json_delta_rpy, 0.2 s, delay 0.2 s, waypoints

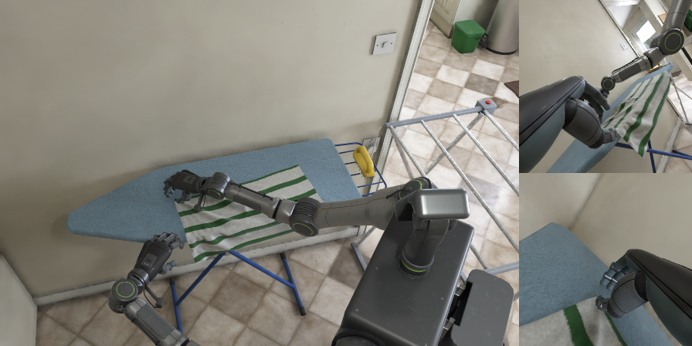R 927 -208 906, 42 2 -91, 91 5 42, 24, tips 18 35 148, 25 77 149, 5 76 149, -15 77 145, -32 80 130. L 721 41 1001, 5 -65 -76, -6 76 -65, 41, tips 18 -26 148, 25 -85 149, 5 -85 149, -15 -85 145, -33 -88 130. Camera 76 652 2313, 33 -59 -74, -87 -50 1

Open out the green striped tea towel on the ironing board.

{"right": {"position": {"x": -0.5, "y": -0.5, "z": -2.7}, "rotation": {"roll": 0.3, "pitch": 0.0, "yaw": -0.1}, "grip": 0.23, "thumb": {"thumb_x": -0.8, "thumb_y": -1.8, "thumb_z": 0.3}, "middle": {"middle_x": 0.2, "middle_y": -0.7, "middle_z": 0.1}, "ring": {"ring_x": -0.1, "ring_y": 0.2, "ring_z": 0.1}}, "left": {"position": {"x": 0.3, "y": 0.2, "z": -1.0}, "rotation": {"roll": -1.2, "pitch": -0.4, "yaw": 0.3}, "thumb": {"thumb_x": 0.0, "thumb_y": 0.5, "thumb_z": 0.1}, "index": {"index_x": 0.0, "index_y": 0.7, "index_z": 0.2}, "middle": {"middle_x": 0.0, "middle_y": -0.1, "middle_z": 0.0}, "ring": {"ring_x": -0.1, "ring_y": -0.1, "ring_z": 0.1}, "little": {"little_x": -0.4, "little_y": 0.5, "little_z": 0.2}}}
